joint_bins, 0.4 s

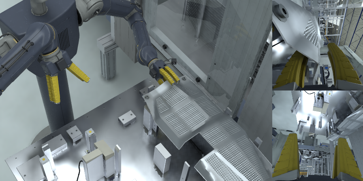R joints 125 41 -74 131 -121 127 -133, 427 -167 579, 53 0 -85, 0 100 0, 110. L joints -14 49 -10 130 -26 -28 -6, 523 337 217, 98 -21 1, 0 5 100, 62. Camera 1222 -666 1874, -40 42 -81, 70 71 3

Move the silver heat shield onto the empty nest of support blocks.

128 128 128 128 128 128 128 255 148 125 115 121 139 116 124 90
